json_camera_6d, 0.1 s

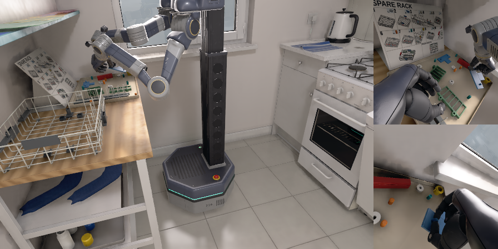R -480 -371 1507, 5 86 50, 23 -50 84, 0, tips 17 35 106, 19 53 107, 6 45 63, -11 42 56, -22 42 51. L -411 -314 1196, 26 16 95, 97 -3 -26, 21, tips 15 -29 124, 21 -65 125, 4 -65 125, -12 -66 122, -27 -68 109. Base. Camera 1328, -6 -86 -50
{"right": {"position": [-0.480, -0.371, 1.507], "rotation": [-0.972, -0.073, 0.222, 0.229, -0.498, 0.836], "gripper": 0.000, "thumb": [0.017, 0.035, 0.106], "index": [0.019, 0.053, 0.107], "middle": [0.006, 0.045, 0.063], "ring": [-0.011, 0.042, 0.056], "little": [-0.022, 0.042, 0.051]}, "left": {"position": [-0.411, -0.314, 1.196], "rotation": [0.015, -0.986, 0.164, 0.966, -0.028, -0.256], "gripper": 0.021, "thumb": [0.015, -0.029, 0.124], "index": [0.021, -0.065, 0.125], "middle": [0.004, -0.065, 0.125], "ring": [-0.012, -0.066, 0.122], "little": [-0.027, -0.068, 0.109]}, "base": [0.000, 0.000, 0.000]}

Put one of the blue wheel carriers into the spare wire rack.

{"right": {"position": [-0.480, -0.385, 1.496], "rotation": [-0.973, -0.082, 0.217, 0.228, -0.500, 0.835], "gripper": 0.000, "thumb": [0.018, 0.038, 0.104], "index": [0.020, 0.048, 0.104], "middle": [0.006, 0.045, 0.063], "ring": [-0.011, 0.042, 0.056], "little": [-0.022, 0.042, 0.051]}, "left": {"position": [-0.421, -0.317, 1.214], "rotation": [-0.106, -0.989, 0.098, 0.958, -0.128, -0.257], "gripper": 0.023, "thumb": [0.015, -0.028, 0.124], "index": [0.021, -0.066, 0.125], "middle": [0.004, -0.066, 0.125], "ring": [-0.012, -0.066, 0.122], "little": [-0.027, -0.068, 0.109]}, "base": [0.000, 0.000, 0.000]}
